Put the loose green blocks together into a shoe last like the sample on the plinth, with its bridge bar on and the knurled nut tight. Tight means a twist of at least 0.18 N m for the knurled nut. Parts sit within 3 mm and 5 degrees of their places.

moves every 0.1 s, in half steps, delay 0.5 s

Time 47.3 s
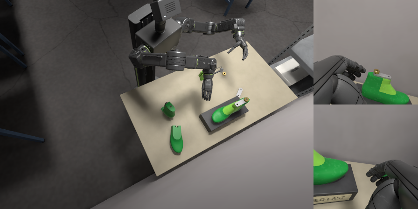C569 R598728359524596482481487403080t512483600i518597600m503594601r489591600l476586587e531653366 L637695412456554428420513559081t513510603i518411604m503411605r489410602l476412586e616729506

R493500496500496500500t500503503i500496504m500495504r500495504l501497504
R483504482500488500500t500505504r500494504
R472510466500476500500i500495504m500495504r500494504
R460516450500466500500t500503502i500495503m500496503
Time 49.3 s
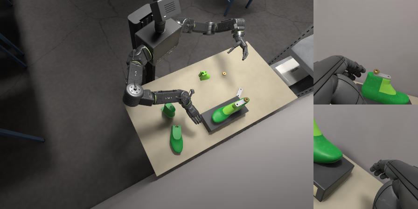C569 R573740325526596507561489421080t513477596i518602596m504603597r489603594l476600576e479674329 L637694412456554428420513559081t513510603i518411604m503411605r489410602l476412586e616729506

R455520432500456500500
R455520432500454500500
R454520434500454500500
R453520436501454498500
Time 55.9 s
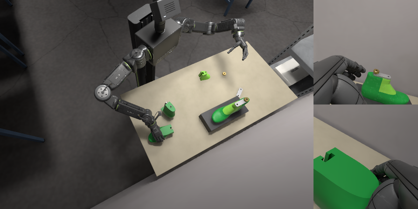C569 R518767298527596502536492407080t513491604i517585605m503586605r489587602l477589584e432699342 L637694412456554428420513559081t513510603i518411604m503411605r489410602l476412586e616729506

R496498502
hold
hold
Rt499514503i500491502m501495501r500497501
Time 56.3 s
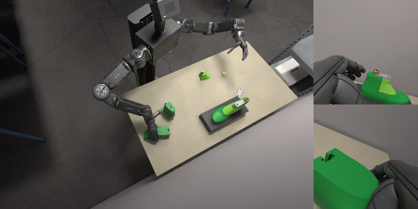C569 R513767300527596496513492401080t513491604i517585605m503586605r489587602l477589584e429700344 L637694412456554428420513559081t513510603i518411604m503411605r489410602l476412586e616729506

Rt500501500i500500501m500500501r500501500
Rt500499500i500501500m500501500l500501499
Rt500499500i500501500m500502500r500502500l500502499
Rt500499500i499500500m500502500r500502500l500503498
Rt500499500i500501500m500503499r500503499l500503498
Rt500494497i500509496m500508496r500508496l500508494
Rt500487492i501515491m500512492r500509494l498511491
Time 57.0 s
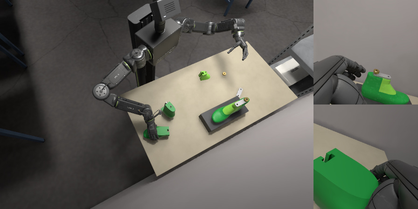C569 R512767300527596496511492401080t513490603i517586605m503586606r489588602l477589584e429700344 L637694412456554428420513559081t513510603i518411604m503411605r489410602l476412586e616729506

Rt501489493i501516489r500512493
Rt499494496i500508494m500507495r500507495
Ri500503497
Rt500500499i500499500l501500500
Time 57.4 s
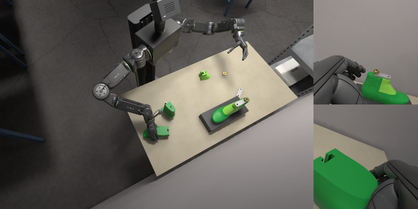C569 R512767300527596495511492401080t513487602i517589604m503590605r489591602l477593582e429700344 L637694412456554428420513559081t513510603i518411604m503411605r489410602l476412586e616729506

R499486502m500501500l501499501
R499460502i500499500l501498502
R497432501
R497410501
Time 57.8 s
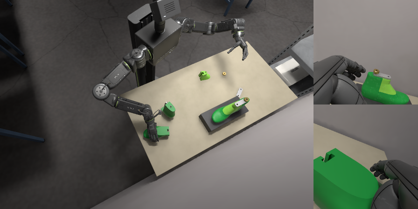C569 R512767300526596495511492401080t513476596i517603596m503601598r489603594l475602574e429700344 L637694412456554428420513559081t513510603i518411604m503411605r489410602l476412586e616729506

R498406503
R500410504
R500432504
R500460504
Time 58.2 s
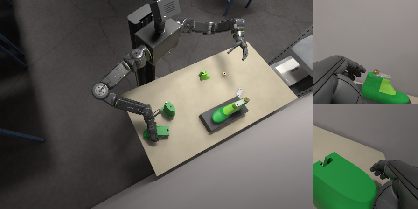C569 R512761300527596495511492401080t513477595i518602596m503603597r489603594l476600576e427700345 L637694412456554428420513559081t513510603i518411604m503411605r489410602l476412586e616729506

hold
hold
hold
hold
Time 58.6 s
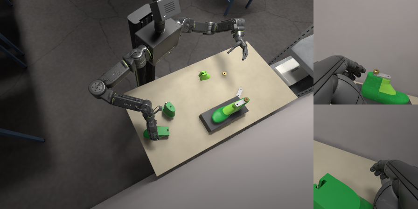C569 R512746300527596495511492401080t513477595i518602596m503603597r489603594l476600576e425699348 L637694412456554428420513559081t513510603i518411604m503411605r489410602l476412586e616729506

B493496494
B481489482
R492498502 B469482470
B460477461
B453473455
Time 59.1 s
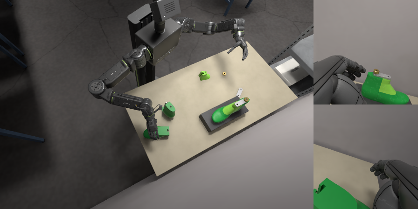C569 R512744301526596495511492401080t513477595i518602596m503603597r489603594l476600576e425699348 L637694412456554428420513559081t513510603i518411604m503411605r489410602l476412586e616729506

B450472453
B451473454
B456476458
B465481467
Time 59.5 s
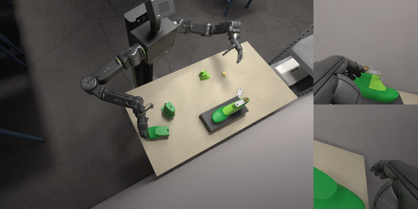C569 R492744303526596493504492400080t513477595i518602596m503603597r489603594l476600576e411699355 L624695406452554431424513564081t513510603i518411604m503411605r489410602l476412586e610729503

B477487478
B490493489
B497493493
B496485486
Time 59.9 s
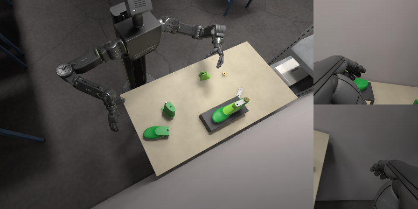C569 R446744313525596490490492401080t513477595i518602596m503603597r489603594l476600576e375699375 L591694397443554439434514574081t513510603i518411604m503411605r489410602l476412586e593729494

B491472475
B486461464
B482452456
B480446450
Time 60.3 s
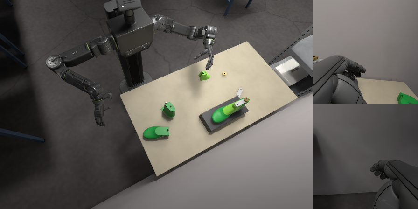C569 R428744319524596488484492402080t513477595i518602596m503603597r489603594l476600576e357699388 L579694394439554442438513578081t513510603i518411604m503411605r489410602l476412586e583729490

B478442447
B478441446
B479444447
B481448451
